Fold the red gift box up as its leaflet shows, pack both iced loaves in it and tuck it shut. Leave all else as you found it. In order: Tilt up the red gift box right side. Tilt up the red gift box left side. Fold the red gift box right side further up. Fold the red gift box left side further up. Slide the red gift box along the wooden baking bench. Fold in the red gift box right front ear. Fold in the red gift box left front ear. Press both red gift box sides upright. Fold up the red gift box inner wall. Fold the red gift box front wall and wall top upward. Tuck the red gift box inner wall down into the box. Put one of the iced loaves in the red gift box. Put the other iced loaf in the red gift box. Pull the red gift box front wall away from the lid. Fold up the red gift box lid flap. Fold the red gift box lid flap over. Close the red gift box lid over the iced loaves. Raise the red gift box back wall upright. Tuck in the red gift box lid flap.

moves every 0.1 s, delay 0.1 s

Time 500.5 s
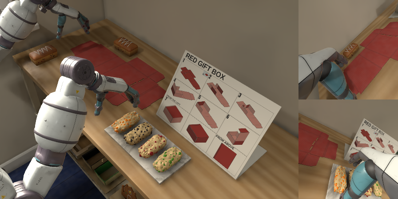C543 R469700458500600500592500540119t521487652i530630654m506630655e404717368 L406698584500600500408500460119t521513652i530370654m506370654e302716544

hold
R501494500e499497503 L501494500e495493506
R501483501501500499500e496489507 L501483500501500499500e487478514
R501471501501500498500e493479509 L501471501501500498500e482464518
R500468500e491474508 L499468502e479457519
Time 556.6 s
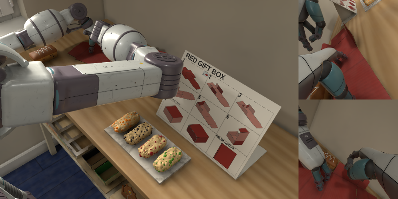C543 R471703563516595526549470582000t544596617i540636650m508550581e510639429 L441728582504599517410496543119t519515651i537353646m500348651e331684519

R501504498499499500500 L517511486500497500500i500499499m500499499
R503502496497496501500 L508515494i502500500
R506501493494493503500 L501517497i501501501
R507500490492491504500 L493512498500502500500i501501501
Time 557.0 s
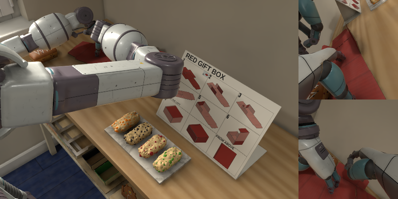C543 R472703562515596525547471584000t544596617i540636650m508550581e510638428 L449730576504599517408497539119t519515651i532351644m507342648e335686516

R508501489492490504500 L487511495499504500500i501505503m499501501
R508502489493490504500 L481511495499507500500i502507504m500503502
R508501491493491504500 L476511495499509500500m501504504
R507498492492491504500e510481493 L472510495499511501500i503507504m502505504
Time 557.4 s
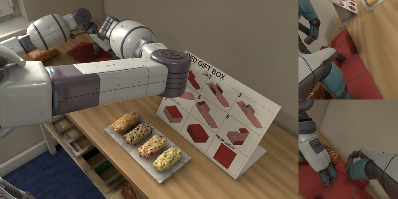C543 R475703557508598516536482592000t544596617i540636650m508550581e515632423 L446730574505598517410497543119t515514651i531351645m505341647e332686516

R507498491492490504500e509480495 L469510495499511501500i504507504m503506504
R507499491492490503500 L468511497499511501500i505506504m505507503
R507500490492491503500 L467511500499511502500
R508498492492491504500 L467511506499511502500
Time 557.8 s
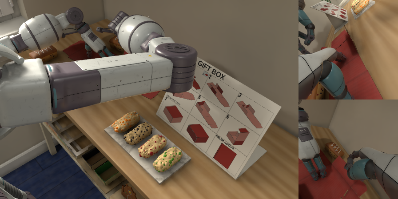C543 R477702552502600506523493597000t544596617i540636650m508550581e518625421 L435730572509598516417498555119t515515651i533353646m506342649e323686516

R508499492492491504500 L466511514499510502500
R508499492493491504500 L466512520500508503500i498493496m498498498
R507499492493490503500 L466512525500506503500i496493496m495497496
R507499493492490503500 L468511526500505502500i495493495m494496495
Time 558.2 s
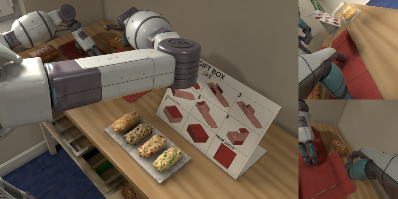C543 R480701547497600496510504599000t544596617i540636650m508550581e520621419 L423730576511598515424498565119t516515651i534353646m508342649e316683518

R506499493492491504500 L470511525499505501500i497494495m496499497
R507499493492491504500 L473510522498504500500i501497498m499501501
R507500492492490503500e500496501 L477509519498503500500i505500501m503503504
R507500492492491503500e499496503 L480509516i505506505m506505506
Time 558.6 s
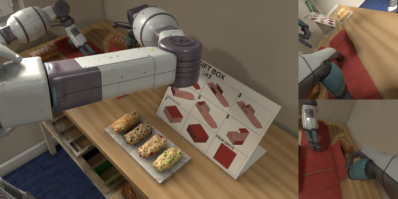C543 R482700543494599485496515599000t544596617i540636650m508550581e521619419 L412731585509598516429495570119t514512651i529345640m501339644e313679521

R506499493493492503500 L483510513i504508506m510506506
R503500496496495502500 L489510508498501500500i502512507m512509506
R501502500498498501500 Li501514507m511513506
Li498513507m508513505
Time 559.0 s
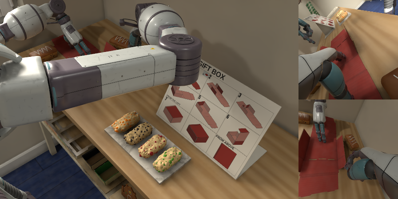C543 R485700539492597476484523596000t544596617i540636650m508550581e520618420 L407730589511598515430497571119t515513651i534350644m507339648e312677522

Li497510505m503510504
hold
L496512503
R499500502
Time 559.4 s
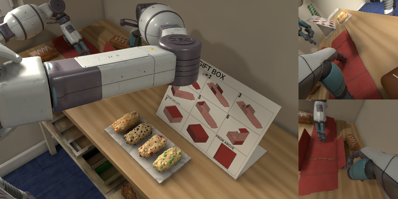C543 R485700539492597475484523596000t544596617i540636650m508550581e520618420 L407730589512598513430499572119t515514651i532355647m511343649e313677522

hold
R500501503
hold
hold
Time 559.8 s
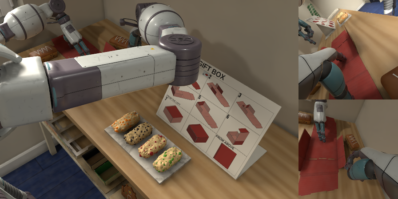C543 R485700539492597476484523596000t544596617i540636650m508550581e520618420 L407730589512598513431499572119t515514651i532356647m511343649e313677522

R498502506
R494504524499496503500
R488506544497492507500
R485508556497490508500
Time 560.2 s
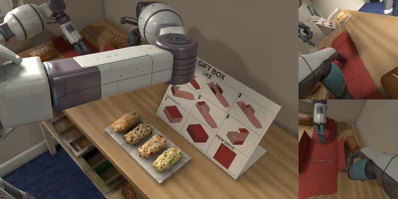C543 R483700545490596474480523595000t544596617i540636650m508550581e518620423 L407730589512598513430499572119t515514651i532356647m511343649e313677522

R484511555497490508500
R488518543497492507500e450517551
R491527529497494506500e454517540
R496532515498497504500e466518525
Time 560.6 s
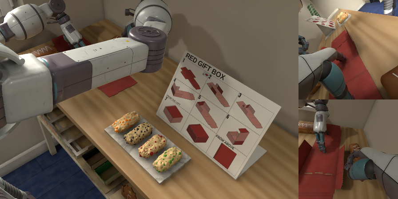C543 R477705564482593468465524590000t544596617i540636650m508550581e498628447 L407730589512598513431499572119t516514651i532356647m511343649e313677522

R497534504498499503500e478518512
R494524496e497512497
R487512490e513506486
R483501488501500498500e523499480 Li500492495m492499498
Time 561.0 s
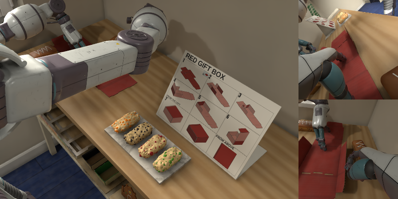C543 R474716564479591465462525589000t544596617i540636650m508550581e488635453 L407730589512598513431499572119t516514651i532356647m511343649e313677522

R482497486502500497500e525496478 Lm488498497
R480497486503500497500e524495478 Li501492495m488498496
R480500486503500496500 Li502492495m490499498
R480505486504500496500 Li502495497m497501500
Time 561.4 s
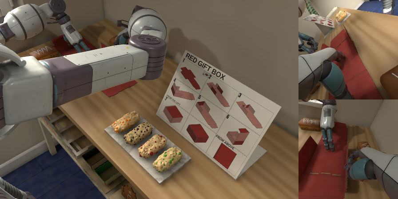C543 R467715558483594469463524590000t544596617i540636649m508550581e498634445 L406730590510598515431496572119t515513651i532348642m500341646e312677522

R481508487504500495500 Li502501501m505501503
R483510488504500495500i501500500
R486510489504499496500 Li499510506m512504505
R488512491503499497500e506499493 Lm512507505
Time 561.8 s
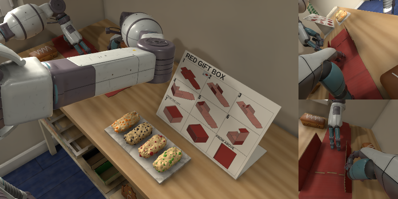C543 R460717552491596475466520592000t544596617i539637649m508550581e504632438 L406730590510598515430496572119t516513651i534346642m500340647e312677522

R491511494502499498500 Lm511509505
R495502498i502498501 Lm511511504
R499494500 Lm509509503
R502480504498499499500i503497501 Lm507508502
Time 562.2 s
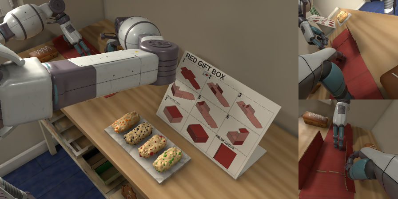C543 R457719550493597479466517592000t544596617i539638649m508550581e507631435 L407730590511598514430498571119t517516651i533352645m509342649e313677522

R506468505i503497501
R512462501e508477497
R519466496499501500500e512478491
R530480494498504499500i499501500e513485488
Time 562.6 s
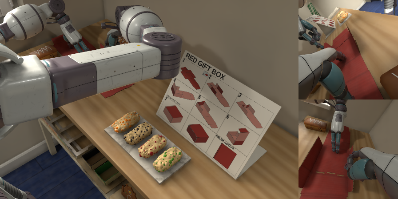C543 R461705550494597478466519592000t544596617i542635650m508550581e509625435 L407730590511598514430498571119t516516651i533352645m511342648e312677522

R537497494498506499500i498501500e511494487
R542507494498507499500e510499487
R543508495498507499500e508500487
R543510494498507499500e507501489
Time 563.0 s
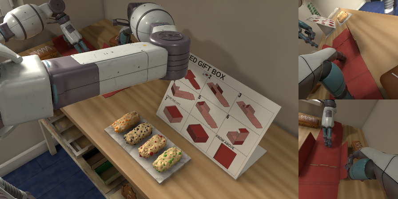C543 R476703547493597477474521594000t544596617i540636650m508550581e514621429 L407730590511598514430498571119t517516651i533352645m511342648e312677522

R540510495498507498500
R526507497
R509504500499502499500
hold
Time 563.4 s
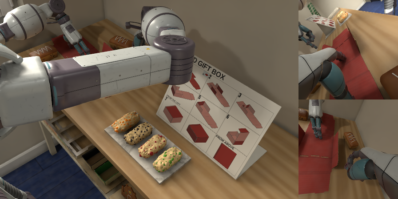C543 R489706544493597475482523596000t544596617i540636650m508550581e517622425 L407730590511598514430498571119t517516651i533352645m511343648e312677522

hold
R496514499499500501500 L497514500
R493526496498501502500 L498517500
R491534494497501503500
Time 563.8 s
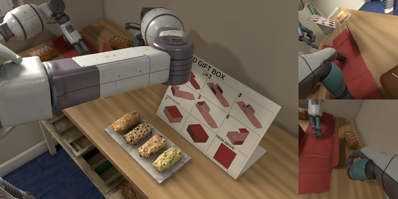C543 R488709544492596474482524595000t544596617i540636650m508550581e516622425 L407730590512598514430498571119t516516650i533352645m511342648e312677522

R492532495497501503500 L498517501m492499501
R492532495497501503500e496514502 Lm488499501
R491530495497501502500 Lm488500502
R492518494498501501500 Lm489503502
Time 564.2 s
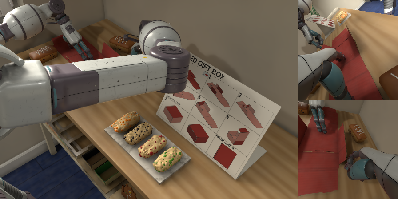C543 R484722540487595470483527595000t544596617i540636650m508550581e514630425 L406730589511598514430497571119t515516650i531352645m503340647e312677522

R491507491500501501500 Lm497505503
R490501487504501503500 Lm504506502
R487503484507501505500
R484504485510501506500
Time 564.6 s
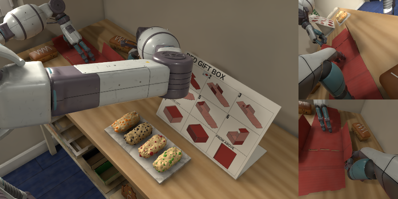C543 R480725535484595473483524596000t544596617i540636650m508550581e516632421 L406730590511598514430497572119t516516650i531351644m498341648e313677522

R482503488511501504500e513506471 Lm512501500
R478503491511501502500i500500499 Lm512502500
R475503496512501500500 L498516501m512502500
R474505500512501497500i501500499 Lm510505501
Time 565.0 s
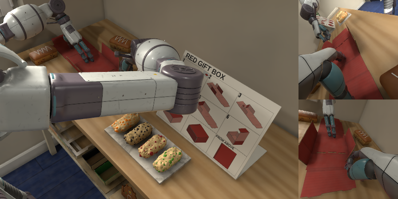C543 R472726530480597489485508598000t544596617i539636650m508550581e521635410 L406730590511598514430498571119t516516650i532351645m508340647e312677522

R475505503511501495500i502500500 Lm506506503
R476506508509501493500i502499500 Lm501507505
R478506512508501492500i502499501
R481505516506501491500e489516510 Lm492502502
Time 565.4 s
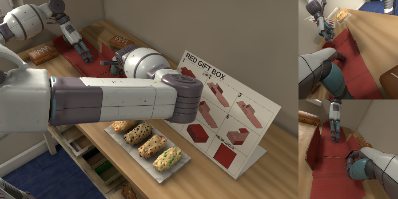C543 R462727532488599504487494599000t544596617i540635649m508550581e521640406 L406730590511598514430498571119t516516650i532352645m511341647e312677522

R486505517504501490500i501502500 Lm488504502
R490504518502500490500 Lm488505503
R493505516501500492500 Lm490507503
R496503513500501494500i500502499 Lm497507504
